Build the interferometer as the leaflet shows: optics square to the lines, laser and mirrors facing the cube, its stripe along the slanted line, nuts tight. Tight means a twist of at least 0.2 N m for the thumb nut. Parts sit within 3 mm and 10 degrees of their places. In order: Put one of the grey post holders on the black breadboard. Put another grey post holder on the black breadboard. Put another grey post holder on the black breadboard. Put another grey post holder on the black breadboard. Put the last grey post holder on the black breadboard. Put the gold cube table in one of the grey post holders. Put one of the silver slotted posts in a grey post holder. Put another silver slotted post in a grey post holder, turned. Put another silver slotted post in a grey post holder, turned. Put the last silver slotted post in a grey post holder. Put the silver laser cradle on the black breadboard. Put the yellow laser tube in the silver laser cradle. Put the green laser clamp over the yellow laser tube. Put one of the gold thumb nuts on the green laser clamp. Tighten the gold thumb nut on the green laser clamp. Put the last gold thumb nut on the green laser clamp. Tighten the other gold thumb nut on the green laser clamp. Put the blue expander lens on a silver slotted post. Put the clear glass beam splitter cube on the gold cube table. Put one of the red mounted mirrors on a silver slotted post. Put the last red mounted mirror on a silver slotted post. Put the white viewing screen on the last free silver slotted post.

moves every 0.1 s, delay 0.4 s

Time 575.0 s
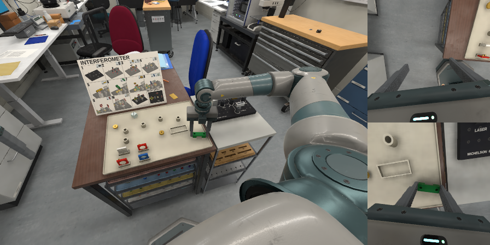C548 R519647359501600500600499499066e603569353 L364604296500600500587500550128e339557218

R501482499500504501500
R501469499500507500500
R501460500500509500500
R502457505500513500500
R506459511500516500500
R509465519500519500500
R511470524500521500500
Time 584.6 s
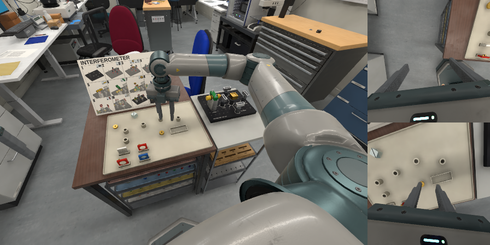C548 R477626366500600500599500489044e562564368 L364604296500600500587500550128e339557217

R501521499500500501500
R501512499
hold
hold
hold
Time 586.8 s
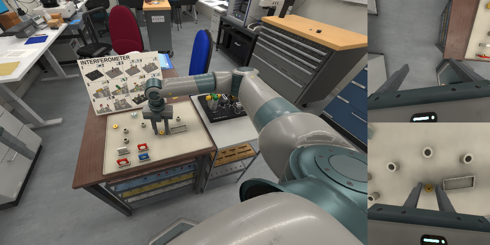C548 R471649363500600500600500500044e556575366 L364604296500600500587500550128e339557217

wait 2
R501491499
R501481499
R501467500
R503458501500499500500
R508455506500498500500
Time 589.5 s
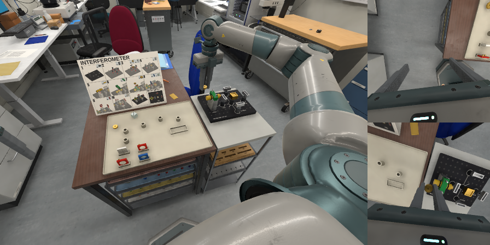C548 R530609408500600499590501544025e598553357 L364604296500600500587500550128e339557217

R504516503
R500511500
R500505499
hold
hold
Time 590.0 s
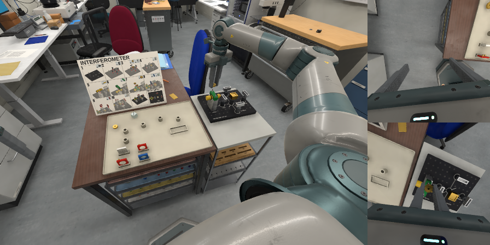C548 R540613416500600499586500550025e600555356 L364604296500600500587500550128e339557217

hold
hold
hold
hold
R499498498
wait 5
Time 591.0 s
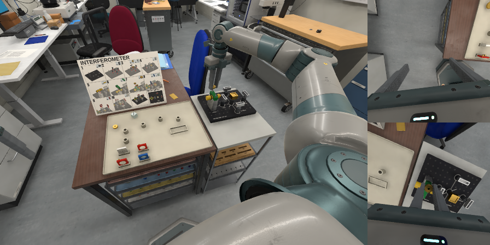C548 R540615416500600500586500550025e600556356 L364604296500600500587500550128e339557217

R500499499
R500500499
hold
R500501498501500501500
hold
R501501498
hold
R500501498
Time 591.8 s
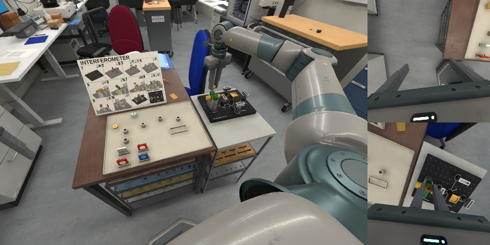C548 R540615416500600500586500550025e600556356 L364604296500600500587500550128e339557217

R500501499
R500501499
R500501499
hold
R500501498
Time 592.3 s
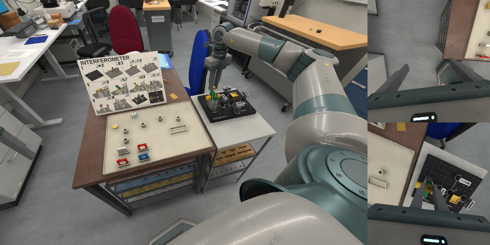C548 R540616415499600500586500550025e601556355 L364604296500600500587500550128e339557217

R501501499
R501501499
hold
R501500499
R501500499
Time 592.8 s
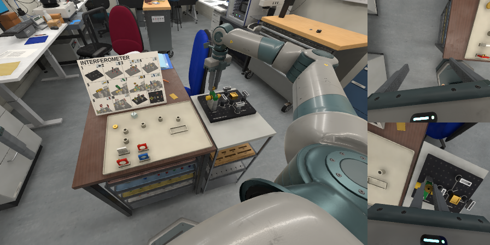C548 R540617415499600500586500550025e601556355 L364604296500600500587500550128e339557217

R500501499
hold
hold
hold
hold
hold
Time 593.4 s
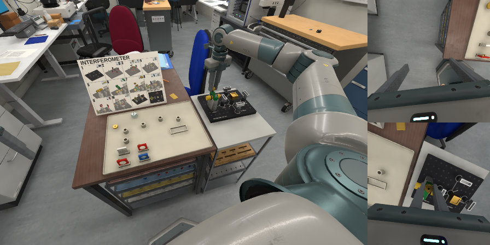C548 R540618415499600500586500550025e601557355 L364604296500600500587500550128e339557217

R501499499
hold
R501500498
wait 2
R501500499
R501501499
hold
R501501499
hold
R501501499
hold
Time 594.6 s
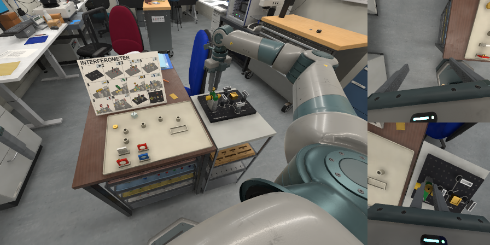C548 R540619415499600501586500550025e601557355 L364604296500600500587500550128e339557217

hold
R501499499
hold
hold
hold
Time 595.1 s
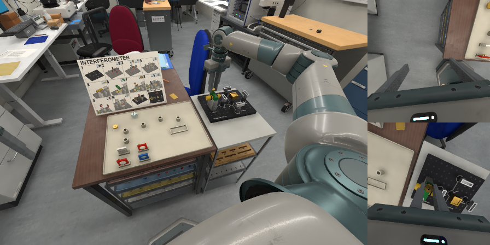C548 R540619415499600500586500550024e601557355 L364604296500600500587500550128e339557217

hold
hold
R501499499500500499506
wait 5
R501499499500503500500
R501499499500509500500
R501499499500514500500
R501499499500518500500
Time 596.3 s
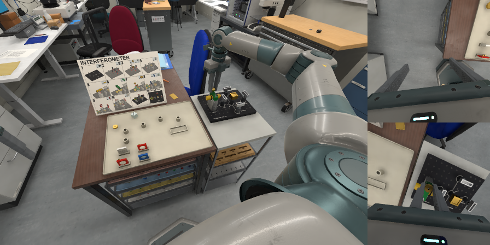C548 R540619415500600500586500551025e601557355 L364604296500600500587500550128e339557217

R501499499500519500500
R501499498500520500500
R501499498500520500500
R501499498500520500500
R501499499500519500500
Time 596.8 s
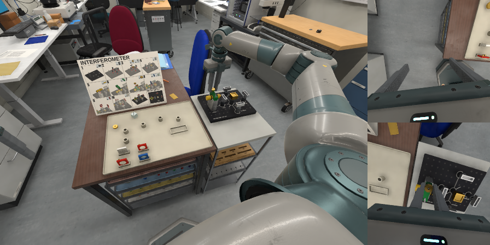C548 R540619416500600500594500533025e601558355 L364604296500600500587500550128e339557217

R501499499500519500500
R501499499500519500500
R501499499500520500500
R501499499500520500500
R501499499500520500500
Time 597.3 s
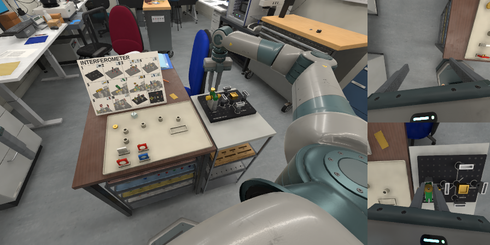C548 R540619415500600500600500507025e601558355 L364604296500600500587500550128e339557217

R501499499500519500500
R500499498500519500500
R500499498500520500500
R500499498500520500500
R500499498500517500500
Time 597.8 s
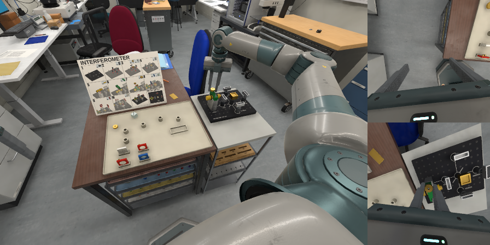C548 R540619416500600500597500476025e601558355 L364604296500600500587500550128e339557217

R500499498500511500500
hold
hold
hold
R500499499500501500500
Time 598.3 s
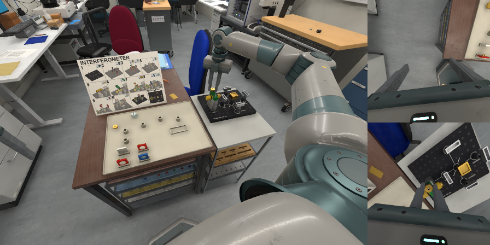C548 R540619416500600500587500451025e601558355 L364604296500600500587500550128e339557217

R500499498500513501500
R501499498500528501500
R501499498500541501500
R501499498499547500500
R500499498499549500500
R500499498500549500500
